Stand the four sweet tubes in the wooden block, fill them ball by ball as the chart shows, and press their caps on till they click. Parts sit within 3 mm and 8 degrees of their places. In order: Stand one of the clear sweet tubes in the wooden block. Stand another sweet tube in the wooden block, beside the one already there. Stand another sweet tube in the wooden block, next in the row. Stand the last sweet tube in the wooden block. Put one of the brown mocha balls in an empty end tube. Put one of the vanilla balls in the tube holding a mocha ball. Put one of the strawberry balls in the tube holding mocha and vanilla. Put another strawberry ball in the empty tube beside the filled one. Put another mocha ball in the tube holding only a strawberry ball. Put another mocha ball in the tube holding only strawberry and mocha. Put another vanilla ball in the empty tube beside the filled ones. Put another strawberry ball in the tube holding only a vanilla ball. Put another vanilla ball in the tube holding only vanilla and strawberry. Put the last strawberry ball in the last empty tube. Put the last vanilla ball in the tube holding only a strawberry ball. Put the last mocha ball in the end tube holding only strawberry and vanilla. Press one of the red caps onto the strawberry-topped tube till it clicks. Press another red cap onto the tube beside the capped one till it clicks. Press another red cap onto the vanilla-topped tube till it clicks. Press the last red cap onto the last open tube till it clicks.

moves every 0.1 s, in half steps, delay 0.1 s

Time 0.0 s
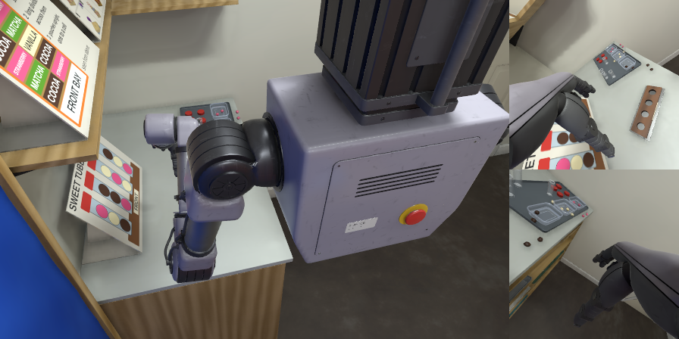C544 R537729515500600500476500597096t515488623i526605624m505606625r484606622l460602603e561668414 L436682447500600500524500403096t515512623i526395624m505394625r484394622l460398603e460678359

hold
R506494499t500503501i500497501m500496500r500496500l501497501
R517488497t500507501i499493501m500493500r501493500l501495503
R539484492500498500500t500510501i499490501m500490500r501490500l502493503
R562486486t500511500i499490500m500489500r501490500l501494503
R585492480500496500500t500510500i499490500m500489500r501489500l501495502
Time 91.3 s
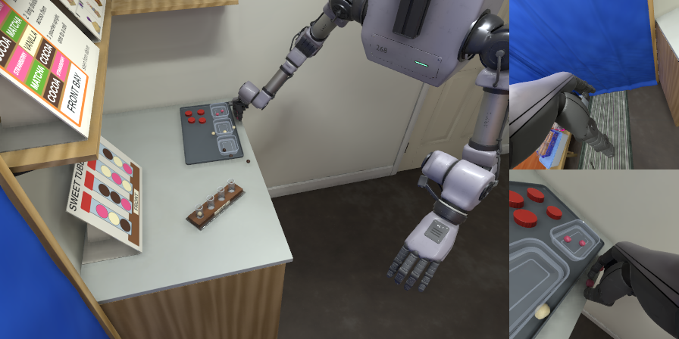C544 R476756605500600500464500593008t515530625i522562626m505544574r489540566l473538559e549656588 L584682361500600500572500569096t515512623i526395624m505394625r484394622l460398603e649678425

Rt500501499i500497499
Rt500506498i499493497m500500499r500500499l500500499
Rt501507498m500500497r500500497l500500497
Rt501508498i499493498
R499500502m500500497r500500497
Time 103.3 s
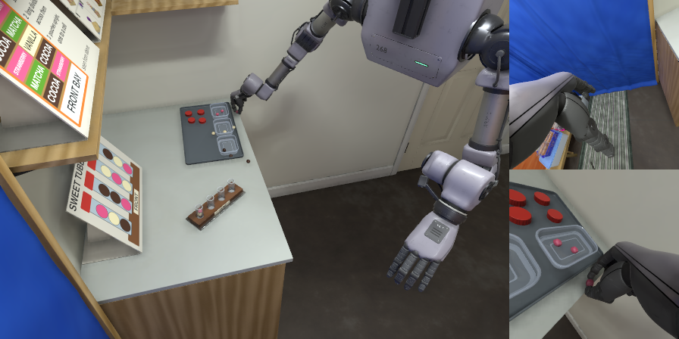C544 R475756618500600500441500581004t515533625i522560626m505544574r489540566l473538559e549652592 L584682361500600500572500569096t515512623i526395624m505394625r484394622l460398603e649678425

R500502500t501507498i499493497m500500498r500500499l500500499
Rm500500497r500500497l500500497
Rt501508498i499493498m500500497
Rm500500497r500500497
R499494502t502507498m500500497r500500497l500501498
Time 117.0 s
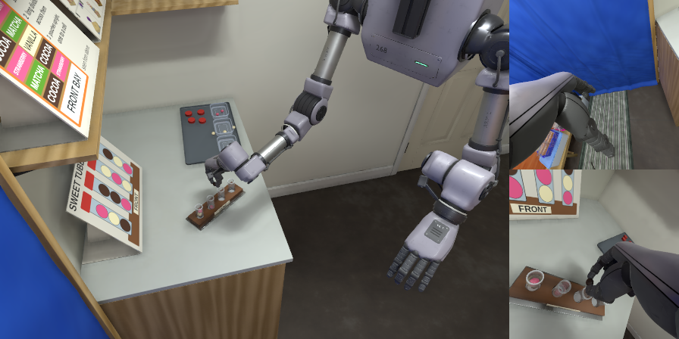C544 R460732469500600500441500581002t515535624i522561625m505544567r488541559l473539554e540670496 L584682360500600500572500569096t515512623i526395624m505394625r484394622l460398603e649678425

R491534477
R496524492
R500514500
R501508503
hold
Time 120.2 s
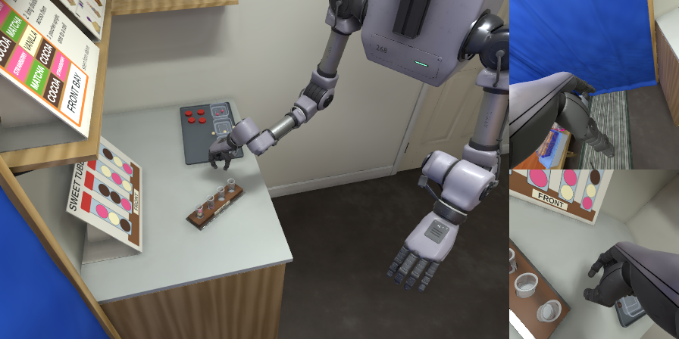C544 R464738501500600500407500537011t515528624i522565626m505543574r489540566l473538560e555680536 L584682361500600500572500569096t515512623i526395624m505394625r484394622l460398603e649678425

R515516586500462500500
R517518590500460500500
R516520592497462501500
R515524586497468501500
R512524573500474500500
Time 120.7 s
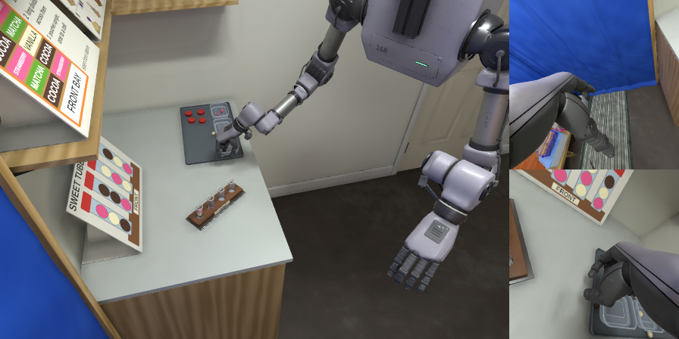C544 R468743524500600500400500502011t515528624i522565626m505543574r489540566l473538560e558672567 L584682361500600500572500569096t515512623i526395624m505394625r484394622l460398603e649678425

R509522552500484500500
R505518532
R503512514
R501508503500500500500
hold
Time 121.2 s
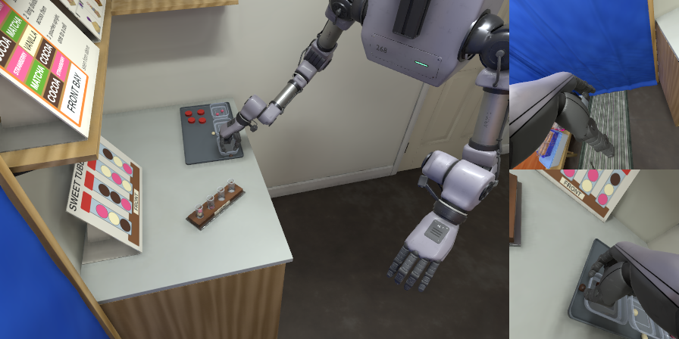C544 R470748536500600500401500490011t515528624i522565626m505543574r489540566l473538560e558666578 L584682361500600500572500569096t515512623i526395624m505394625r484394622l460398603e649678425

R500502500
hold
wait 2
R501506498
R499516497
R499524497
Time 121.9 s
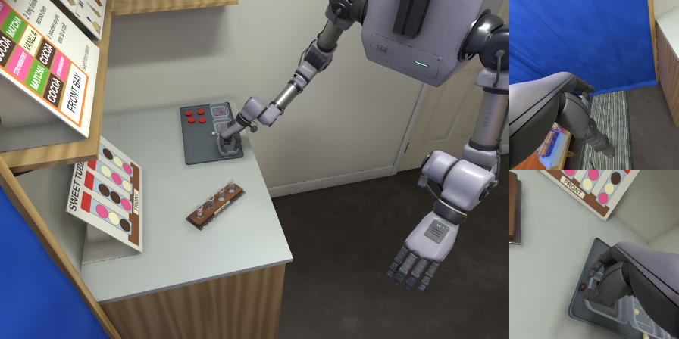C544 R470749536500600500401500489011t515528624i522565626m505543574r489540566l473538560e558666577 L584682361500600500572500569096t515512623i526395624m505394625r484394622l460398603e649678425

R498528499
R502526501
R501518498
hold
hold
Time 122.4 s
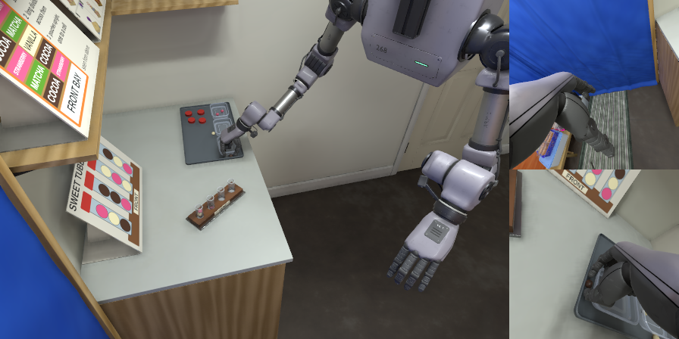C544 R470755536500600500401500489011t515528624i522565626m505543574r489540566l473538560e558669573 L584682361500600500572500569096t515512623i526395624m505394625r484394622l460398603e649678425

hold
Rt500502500i500498500
Rt500505500i500495500
hold
Rt500505500i500494500
Rt500504500i500493500
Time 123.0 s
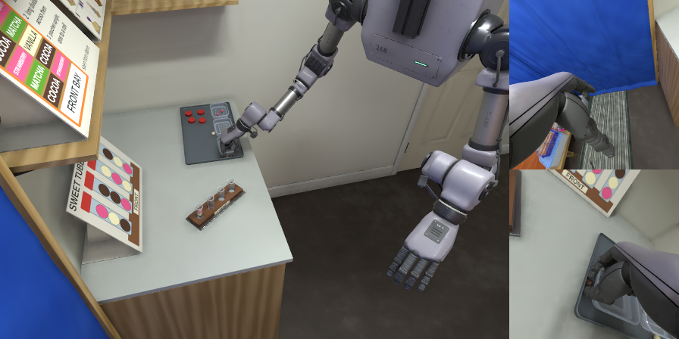C544 R470755536500600500401500490006t515532624i522562626m505543574r489540566l473538560e558669572 L584682361500600500572500569096t515512623i526395624m505394625r484394622l460398603e649678425

Rt500504500i500493499
R501502498t500501499i500495498
Rt500506498i499492497m500500498r500500499l500500498
Rt501506498m500500497r500500497
R503494499m500500497l500500497
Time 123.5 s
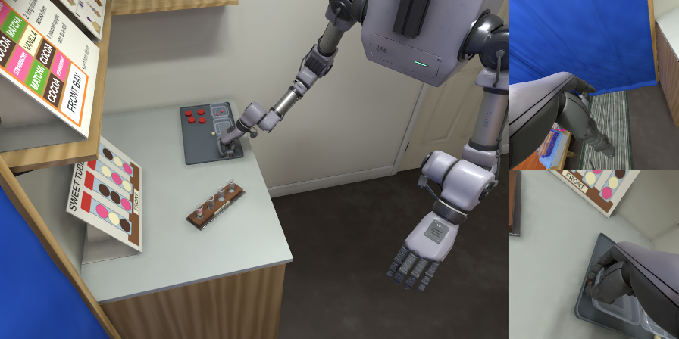C544 R470755536500600500401500490003t515534624i522560626m505544573r489540565l473538559e558669572 L584682361500600500572500569096t515512623i526395624m505394625r484394622l460398603e649678425

R503484499m500500497r500500497
R501474498m500500497r500500497l500500498
R500470500t501505499i499494498m500500497l500500498
R499476502t501504499r500501498l500501498
R499484502i500495498
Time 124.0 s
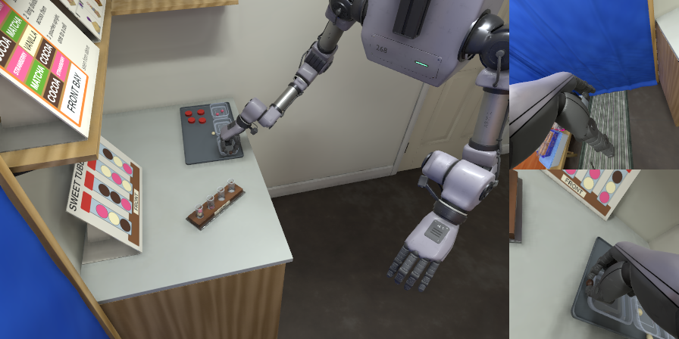C544 R470750535500600500401500490003t514534624i521559626m505544568r489541560l473538555e558667576 L584682361500600500572500569096t515512623i526395624m505394625r484394622l460398603e649678425

Rt502505499
R500496500r500500501
hold
R500500500
R498498499
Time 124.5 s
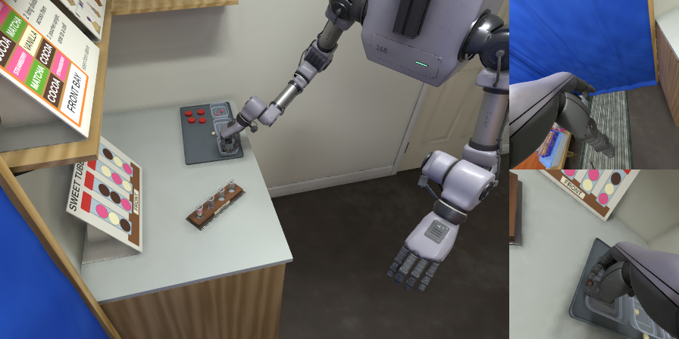C544 R470748536500600500401500489003t515533625i521559626m505544568r488541561l473538554e558666577 L584682361500600500572500569096t515512623i526395624m505394625r484394622l460398603e649678425

R498490492
R497482479
R492476454
R486474431
R482474411
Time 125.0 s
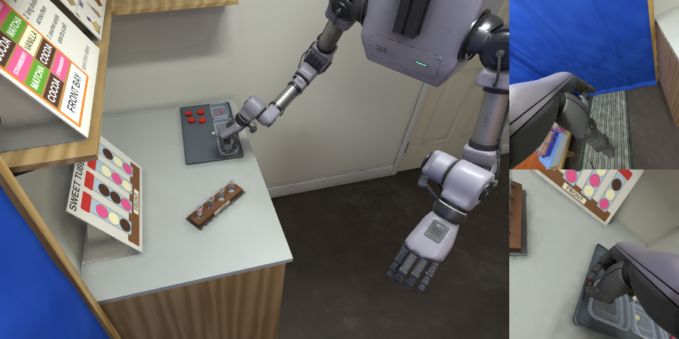C544 R469744529500600500401500489003t515533625i521559626m505544568r488541561l473538554e558667575 L584682361500600500572500569096t515512623i526395624m505394625r484394622l460398603e649678425

R481476399
R481478391
R481480391
R479480390
R479480390
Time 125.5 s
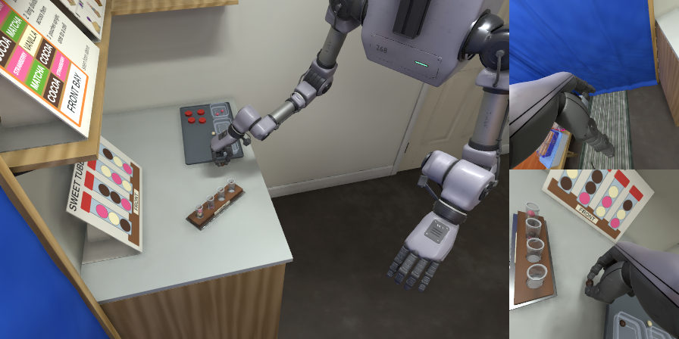C544 R464738502500600500401500489003t515533625i521559626m505544568r488541561l473538554e556677553 L584682361500600500572500569096t515512623i526395624m505394625r484394622l460398603e649678425

R479478390
R479482393
R480488396
R482494400
R486506419
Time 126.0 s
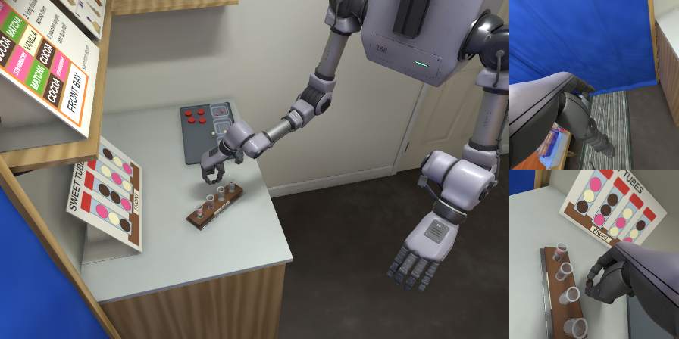C544 R458734474500600500401500489003t515533625i521559626m505544568r488541561l473538554e550679524 L584682361500600500572500569096t515512623i526395624m505394625r484394622l460398603e649678425

R489516440
R493520467
R497518486
R499512497
R500506500
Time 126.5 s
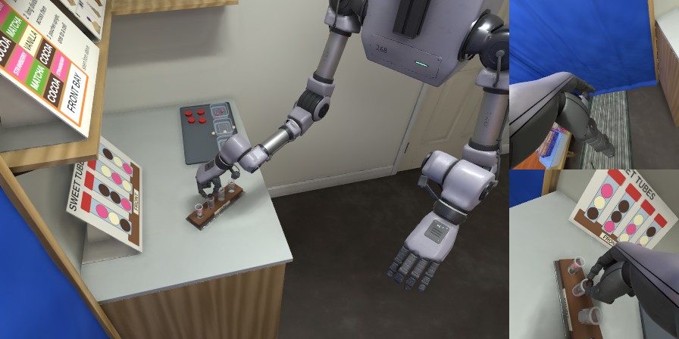C544 R456738463500600500401500489003t515533625i521559626m505544568r488541561l473538554e546677511 L584682361500600500572500569096t515512623i526395624m505394625r484394622l460398603e649678425

hold
hold
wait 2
Rt500503499i500498499
Rt500499500i500499500
Ri500501500
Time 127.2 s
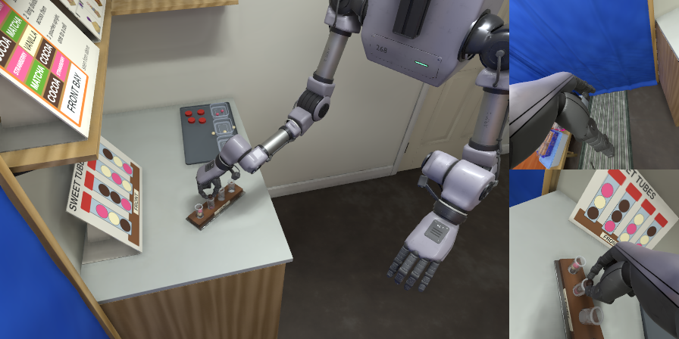C544 R456738463500600500401500489003t515533624i522559625m505544568r488541561l473538554e546677511 L584682361500600500572500569096t515512623i526395624m505394625r484394622l460398603e649678425

hold
Rt500499500i500501500
Ri500501500
Rt500495500i500505500
Rt500496500m500500503r500499503l500499502
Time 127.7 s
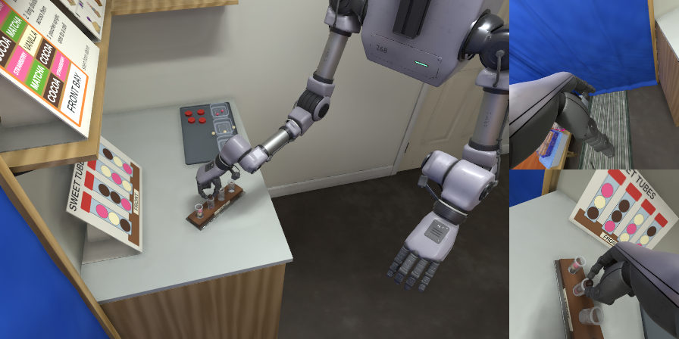C544 R456738463500600500401500489006t515531625i522561626m505544568r488541561l473538554e546677511 L584682361500600500572500569096t515512623i526395624m505394625r484394622l460398603e649678425

Rm500500505r500499504l500499504
Ri500501500m500500505r500499504
Rl500500503
R500498500m500500502
R498494506r500500501
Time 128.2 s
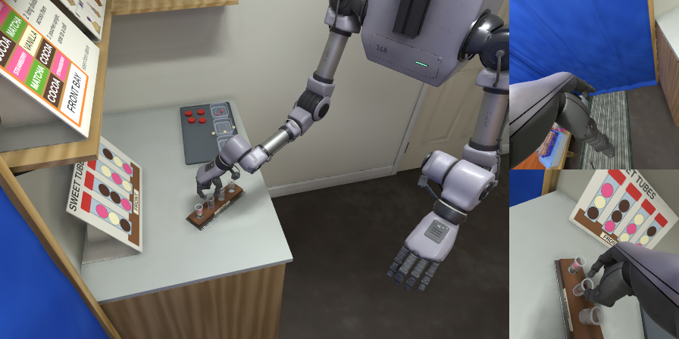C544 R456738463500600500401500489012t515528625i522565626m505543573r489540565l473538559e546677511 L584682361500600500572500569096t515512623i526395624m505394625r484394622l460398603e649678425

R499490516
R501490539501502498500
R503492564499504497500
R504496589499508497500
R503502605501510498500
